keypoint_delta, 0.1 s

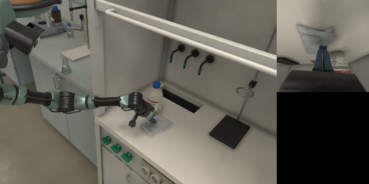R 124 760 844, 41 81 42, -66 -5 75, 2. Camera 1676, 4 57 82, 100 -6 0

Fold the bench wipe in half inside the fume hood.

R507492492487499515493497508
